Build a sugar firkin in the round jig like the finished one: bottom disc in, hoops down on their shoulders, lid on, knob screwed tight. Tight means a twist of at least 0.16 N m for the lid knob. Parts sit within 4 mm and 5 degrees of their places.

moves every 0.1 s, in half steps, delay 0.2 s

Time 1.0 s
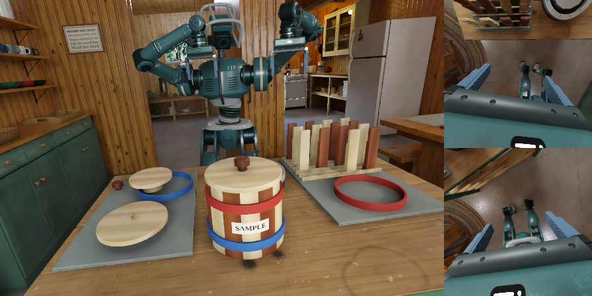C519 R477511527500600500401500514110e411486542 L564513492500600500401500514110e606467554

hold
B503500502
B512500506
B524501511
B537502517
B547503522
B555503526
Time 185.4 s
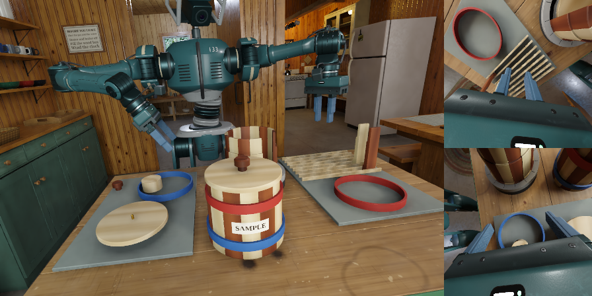C519 R458554424554584506510500401110e365499463 L574546428500600500435500576028e602485498

L520500500500466500500e502494506
L516500501500470500500
L513500501500474500500
L510502500500482500500
L507502500500488500500
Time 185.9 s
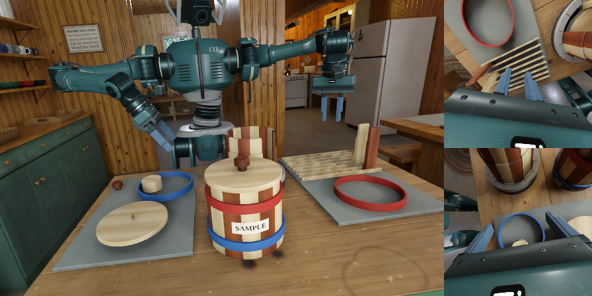C519 R458554424554584506510500401110e365499463 L580546429500600500414500551028e603485500

L504500499500494500500
hold
hold
hold
L501500502500496500500
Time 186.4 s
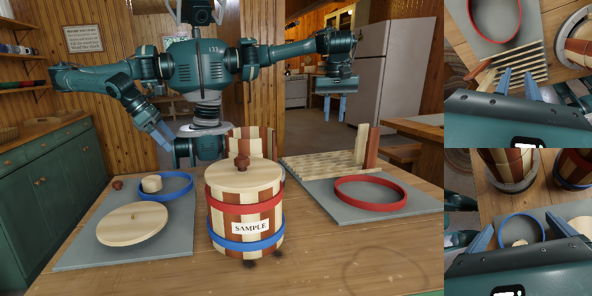C519 R458554424554584506510500401110e365499463 L582546429500600500409500541028e603485500

L506500501500490500500
L510498500500484500500
L513500501500478500500
L516500501500472500500
L520500500500466500500
L521500502500462500500
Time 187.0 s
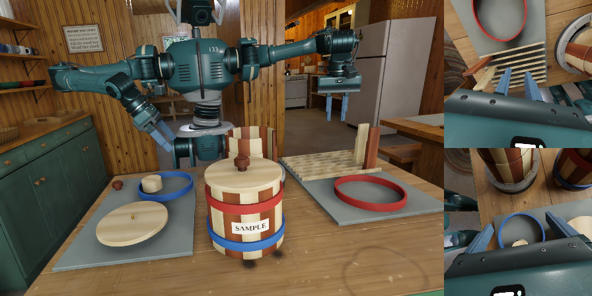C519 R458554424554584506510500401110e365499463 L584546429500600500404500528028e604486501

L521502502500462500500
L521502502500462500500
L521502502500462500500
L520500500500462500500e501494504
L522500499500462500500
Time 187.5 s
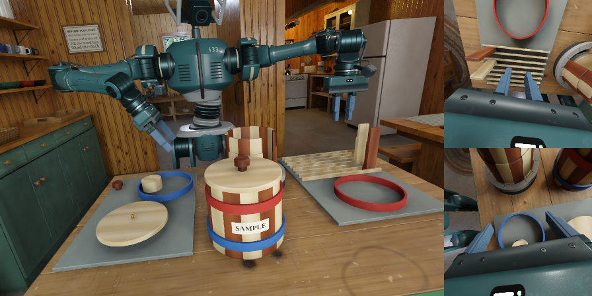C519 R458554424554584506510500401110e365499463 L589546429499600500400499498028e605486503

L522500499500462500500
L523502501500462500500
L523500501500462500500
L522500499500462500500
L520502500502462499500
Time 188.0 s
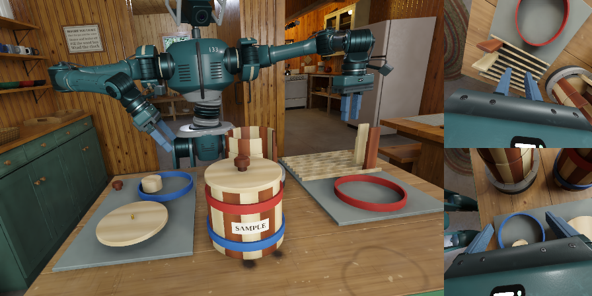C519 R458554424554584506510500401110e365499463 L596546429499600500409499459028e605486504

L522504499502462499500
L522502499500462500500
L522502499499462498500
L523500501499462498500
L521500502500462500500e500494503
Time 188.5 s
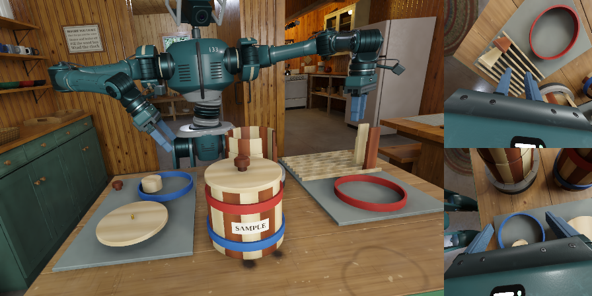C519 R458554424554584506510500401110e365499463 L601547429500600500429500430028e605487504

L521500502500462500500
L522500499500462500500
L523500501500462500500
L521500502500462500500
L521500502500462500500
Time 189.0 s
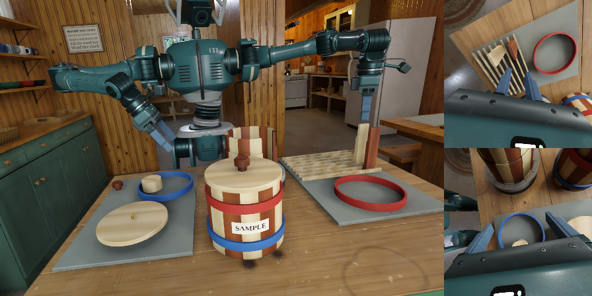C519 R458554424554584506510500401110e365499463 L607547430500600500455500411028e605486505

L522500499500462500500
L522500499500462500500
L520504500500462500500
L521516502499464498500
L518528502499468498500
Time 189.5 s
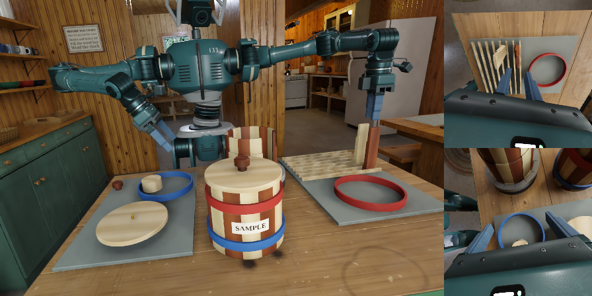C519 R458554424554584506510500401110e365499463 L613547430500600500492500400028e605487504

L513540501500480500500e499504496
L504548499
L498546497
L497540500
L499528498
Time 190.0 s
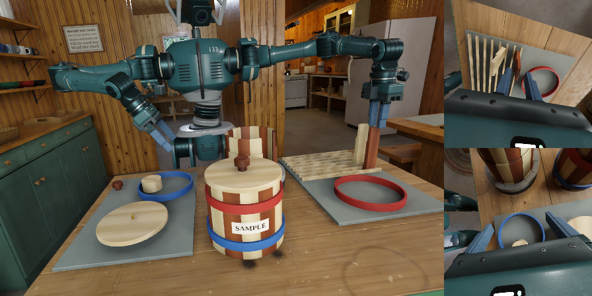C519 R458554424554584506510500401110e365499463 L616556430500600500512500401028e605489503

L500520500
L500512500
L500508500
hold
hold
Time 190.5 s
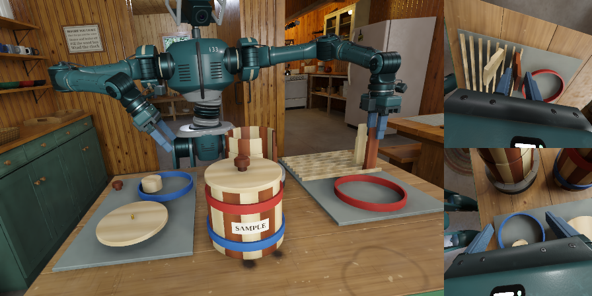C519 R458554424554584506510500401110e365499463 L616562430500600500511500401028e605491503

L500500500500500500472
hold
hold
hold
hold
